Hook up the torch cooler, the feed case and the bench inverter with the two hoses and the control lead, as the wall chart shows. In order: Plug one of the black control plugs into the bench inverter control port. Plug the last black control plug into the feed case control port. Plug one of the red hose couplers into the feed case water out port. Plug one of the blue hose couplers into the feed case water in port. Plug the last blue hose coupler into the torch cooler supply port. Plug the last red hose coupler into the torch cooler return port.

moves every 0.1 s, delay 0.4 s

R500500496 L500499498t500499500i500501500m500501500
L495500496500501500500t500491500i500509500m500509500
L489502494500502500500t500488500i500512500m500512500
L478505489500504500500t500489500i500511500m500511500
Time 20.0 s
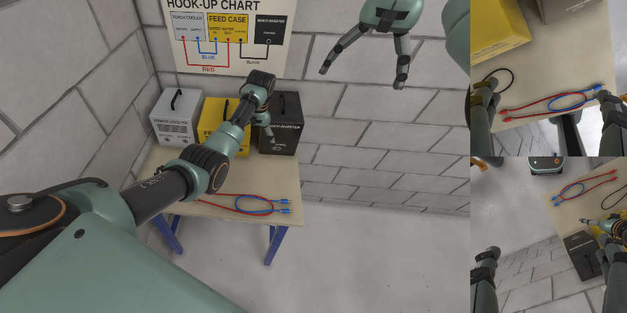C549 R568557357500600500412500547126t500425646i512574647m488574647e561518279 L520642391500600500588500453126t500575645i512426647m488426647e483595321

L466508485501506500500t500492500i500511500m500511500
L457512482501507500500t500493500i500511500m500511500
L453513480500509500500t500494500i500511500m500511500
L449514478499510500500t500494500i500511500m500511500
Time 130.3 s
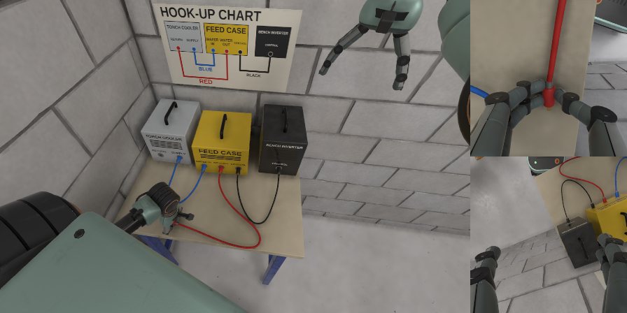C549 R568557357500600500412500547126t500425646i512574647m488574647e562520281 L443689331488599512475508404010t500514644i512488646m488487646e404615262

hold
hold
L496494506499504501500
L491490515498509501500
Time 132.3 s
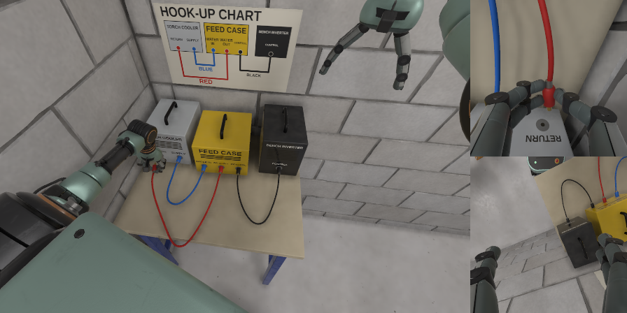C549 R568557357500600500412500547126t500425646i512574647m488574647e562519280 L416676383484598512401484500010t500515644i512488646m488488646e406605299

L503500507t500477488i500520490m500519491
Lt500483492i500515493m500515494
hold
hold
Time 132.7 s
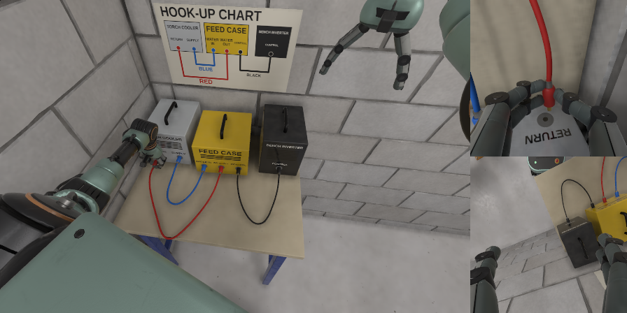C549 R568557357500600500412500547126t500425646i512574647m488574647e562519280 L414680393483597516404480517010t500514644i512488646m488488646e415607306

hold
hold
L502497501499501500500
L504496503498502500500
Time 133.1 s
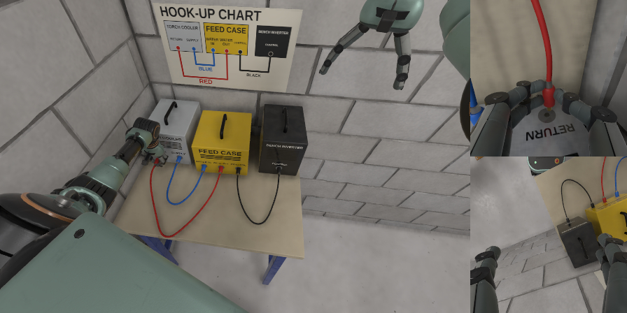C549 R568557357500600500412500547126t500425646i512574647m488574647e562519280 L415680395482597516404479518010t500515644i512488646m488487646e417607308

hold
hold
hold
hold
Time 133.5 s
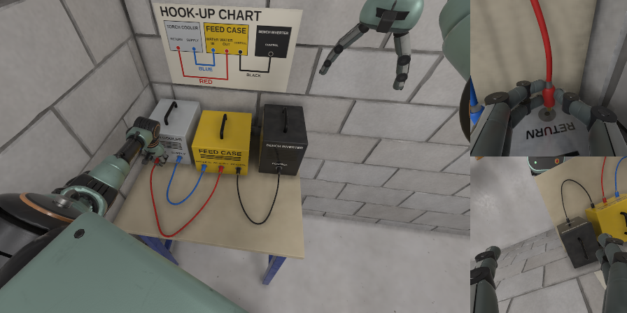C549 R568557357500600499412500547126t500425646i512574647m488574647e562519280 L415680396482597516404479519010t500515644i512488646m488487646e418607308

hold
hold
L500498498
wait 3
L501498501
L502498504500501500500
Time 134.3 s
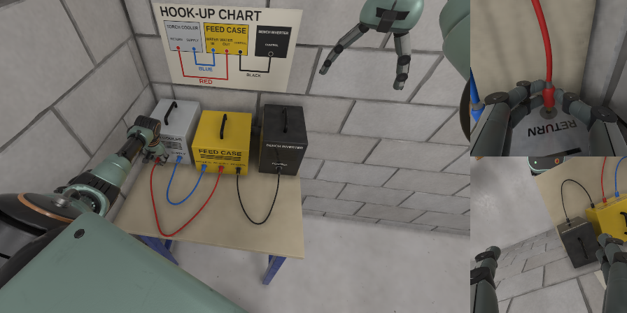C549 R568557357500600499412500547126t500425646i512574647m488574647e562519280 L416680396482597515404479520010t500515644i512488646m488487646e419607309

L503498506
L503498506
L502498508
L502498511t500480491i500518492m500517492
L502498512t500477488i500520490m500520490
L503497514t500475487i500522489m500522489
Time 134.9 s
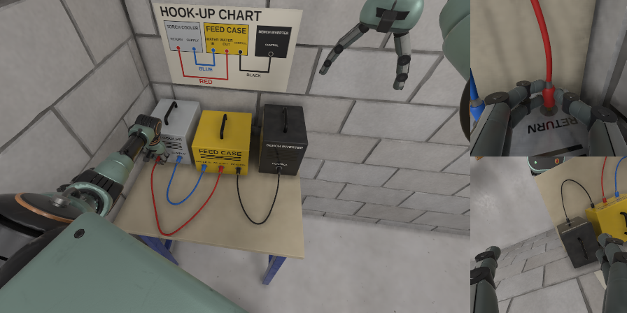C549 R568557357500600500412500547126t500425646i512574647m488574647e562519280 L416680399483597515404480521010t500515644i512488646m488487646e421607311

L502497513
L502497509t500474486i500521490m500521490
L501497505
L501497500
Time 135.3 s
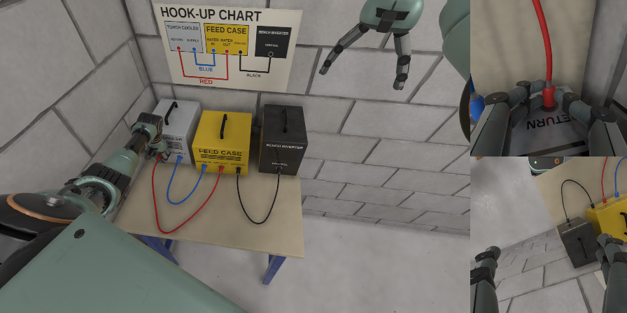C549 R568556357500600500412500547126t500425646i512574647m488574647e562519281 L417680402482598514404480521010t500514644i512488646m488488646e425605317

L500497497
L501497495
L501497495
L501497495
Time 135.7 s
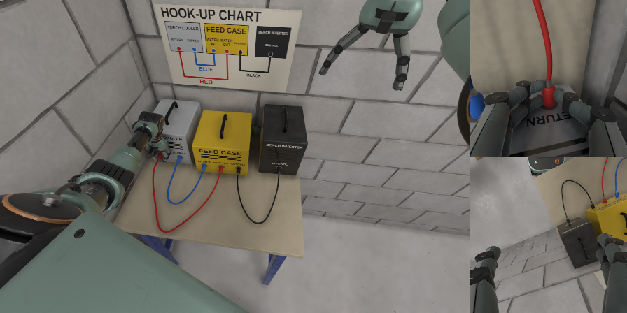C549 R568557357500600500412500547126t500425646i512574647m488574647e562520281 L417680403482597514404480521009t500514644i512488646m488488646e426604318

hold
hold
Lt500480490i500516493m500516493
Lt500493497i500505498m500506498
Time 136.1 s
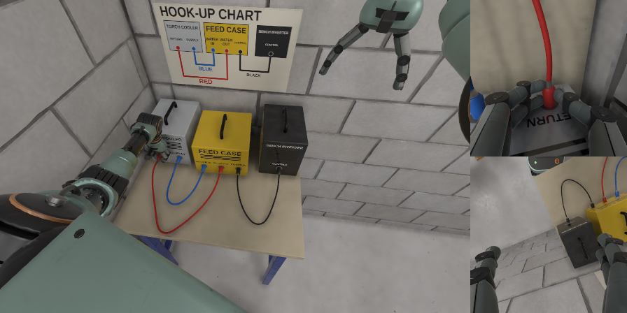C549 R568557357500600499412500547126t500425646i512574647m488574647e562519279 L417680401482597515404479521009t500514644i512488646m488488646e423606313

Lt500501500i500499500m500499500
Lt500502500i500498500m500498500
Lt500502500i500497500m500497500
Lt500503500i500495500m500496500
Lt500512500i500488500m500488500
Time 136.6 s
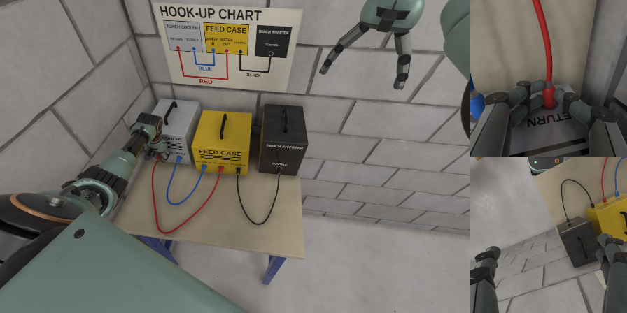C549 R568557357500600499412500547126t500425646i512574647m488574647e562519279 L417680401483597515404480521011t500515645i512488646m488487646e423606313

Lt500510500i500489500
hold
Li500496500m500496500
hold
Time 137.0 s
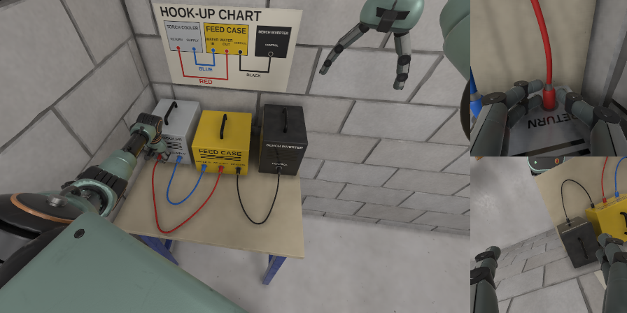C549 R568556357500600500412500547126t500425646i512574647m488574647e562519280 L417679400482597515404479521016t500518645i512485646m488484646e423606313

hold
L500497498
L502491496
L504482494
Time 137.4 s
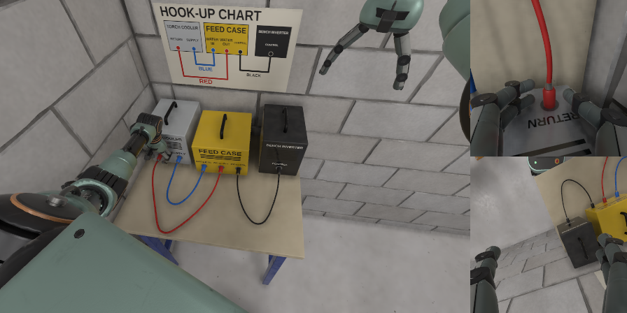C549 R568557357500600499412500547126t500425646i512574647m488574647e562519280 L417680400482597515404480521037t500528645i512474646m488474646e423606313

L508471489
L515463483500500498500
L526464474500500495500
L535468468500500493500
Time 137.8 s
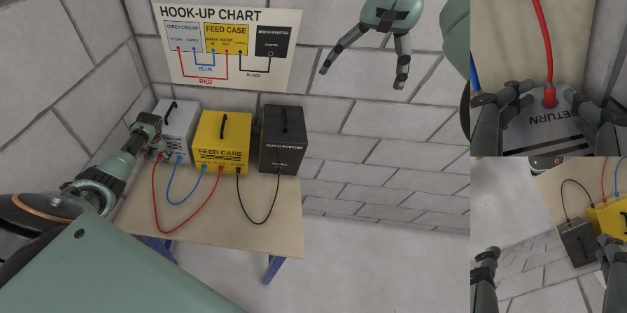C549 R568557357500600499412500547126t500425646i512574647m488574647e562519280 L417677400483597515404480521038t500528645i512473646m488473646e422606312

L540471465499500492500
L540474466499500491500
L538476468499500491500
L532479471499500493500
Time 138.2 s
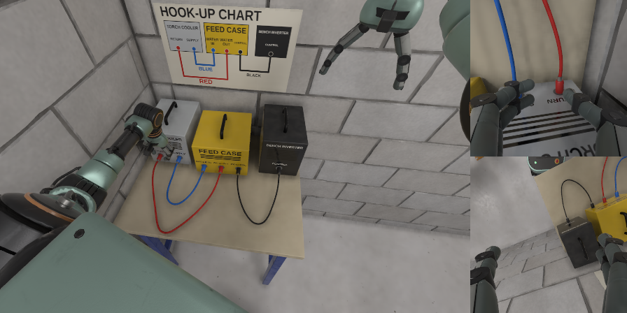C549 R568557357500600499412500547126t500425646i512574647m488574647e562519280 L426663391487598516404484521038t500528645i512473646m488473646e412605306

L523485479499500495500
L515489486499500496500
L508494493
hold
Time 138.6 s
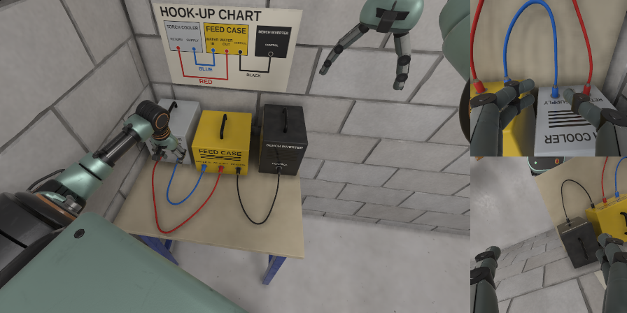C549 R568557357500600499412500547126t500425646i512574647m488574647e562519280 L441653379497599516403494521038t500528645i512473646m488473646e403603301

hold
hold
hold
hold
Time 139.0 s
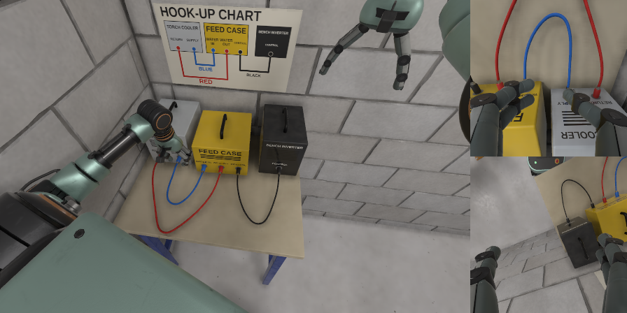C549 R568557357500600499412500547126t500425646i512574647m488574647e562519280 L449649373502599515402499521038t500528645i512473646m488473646e401601300

hold
hold
hold
hold
